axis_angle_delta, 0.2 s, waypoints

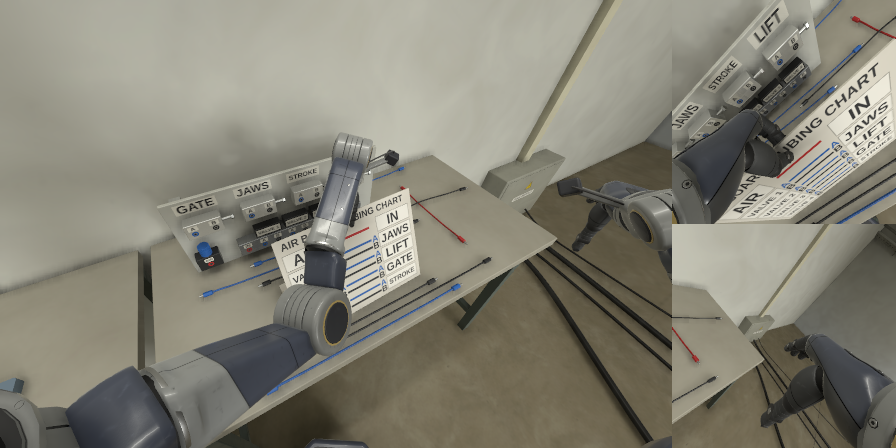R 512 -478 1224, 28 -20 -94, 77 -53 34, 96, tips 15 -12 123, 21 106 124, 4 106 125, -13 107 122, -28 104 102. L 616 -11 1101, -27 -16 -95, -87 -39 31, 0, tips 16 -41 123, 20 -53 125, 7 -52 125, -13 -49 122, -27 -50 109. Base. Head 3 45. Camera 117 2 1592, 70 3 -71, 5 -100 0

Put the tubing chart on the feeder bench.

right position: -0.1 -0.1 0.0; rotation: 0.07 -0.99 -0.07 0.1; thumb: 0.0 0.0 0.0; index: 0.0 0.0 0.0; middle: 0.0 0.0 0.0; ring: 0.0 0.0 0.0
left position: -4.9 -2.2 5.0; rotation: 0.50 -0.87 0.00 6.7; thumb: 0.4 -3.5 -2.2; index: -0.1 1.8 -1.0; middle: -0.2 1.3 -0.7; ring: 0.1 0.7 -0.4; little: -0.1 -0.1 0.0
base: 0.0 0.1 0.0
